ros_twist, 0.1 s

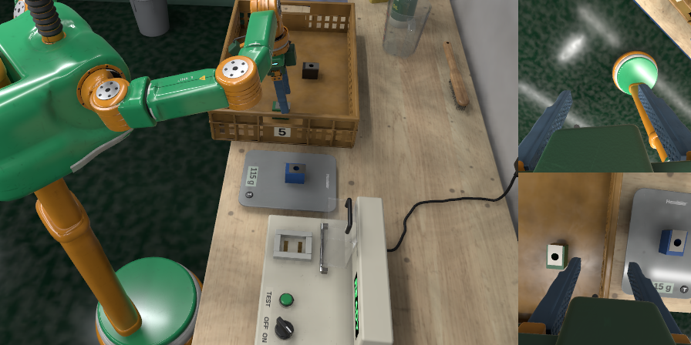R 437 -220 145, 12 -15 -98, -70 -71 2, 56. L 347 253 289, 0 0 -100, 0 -100 0, 80. Camera -112 -825 870, 39 50 -77, 78 -63 -2

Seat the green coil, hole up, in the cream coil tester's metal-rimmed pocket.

right_twist: {linear: {x: 0.116, y: 0.195, z: -0.020}, angular: {x: -0.03, y: -0.03, z: -0.02}}
right_gripper: {position: 0.056}
left_twist: {linear: {x: 0.000, y: 0.000, z: 0.000}, angular: {x: 0.00, y: 0.00, z: 0.00}}
left_gripper: {position: 0.080}
